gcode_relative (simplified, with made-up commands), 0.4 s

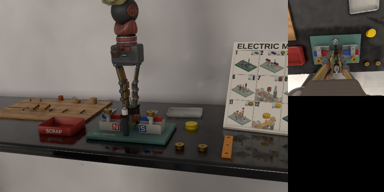R 440 -483 109, 0 0 -100, -28 -96 0, 14. Camera -516 -565 376, 97 4 -26, 3 -100 -5

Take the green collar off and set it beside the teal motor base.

G91 G1 X-0.3 Y0.2 Z11.6 A0.0 B0.0 C0.0 S10.3
